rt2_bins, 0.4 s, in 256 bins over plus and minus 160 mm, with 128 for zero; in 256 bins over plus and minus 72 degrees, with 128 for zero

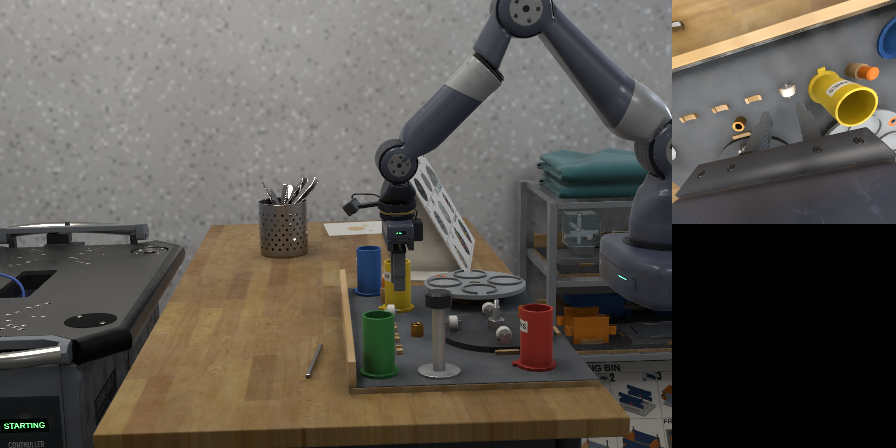R 548 -50 91, -1 -9 -100, -1 -100 9, 36. Base. Camera 752 1704 534, -5 -98 -19, -100 6 -3

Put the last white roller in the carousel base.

0 135 117 115 128 127 125 171 128 128 128
